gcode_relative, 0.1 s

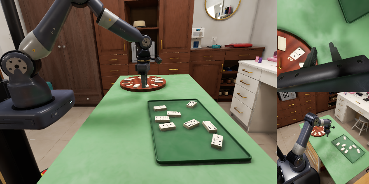R 547 212 66, 0 1 -100, -16 -99 -1, 37. Base. Camera 583 -564 316, -9 93 -35, 100 8 -4

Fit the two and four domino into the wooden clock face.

G91 G1 X11.1 Y-20.8 Z0.2 A-0.1 B-0.1 C0.4 S37.2
